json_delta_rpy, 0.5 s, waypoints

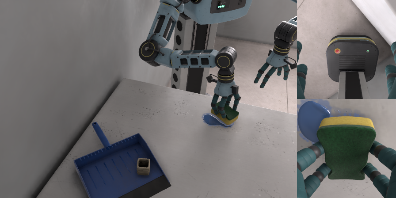R 459 -222 47, 20 5 -98, -22 98 0, 46, tips 19 -30 132, 19 32 132, -19 31 132, -19 -31 132. L 410 51 82, 0 0 -100, 0 -100 0, 112, tips 19 66 131, 19 -66 131, -19 -66 131, -19 66 131. Camera 1074 -856 789, -69 33 -64, 43 90 0

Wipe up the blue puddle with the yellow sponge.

{"right": {"position": {"x": 11.8, "y": -7.7, "z": -12.9}, "rotation": {"roll": -0.1, "pitch": 0.1, "yaw": 0.1}, "grip": 0.26, "thumb": {"thumb_x": 0.0, "thumb_y": 5.1, "thumb_z": -1.0}, "index": {"index_x": 0.0, "index_y": -5.6, "index_z": -0.8}, "middle": {"middle_x": 0.0, "middle_y": -4.1, "middle_z": -0.5}, "ring": {"ring_x": 0.0, "ring_y": 4.4, "ring_z": -0.8}}, "left": {"position": {"x": 0.3, "y": -0.3, "z": -0.1}}}
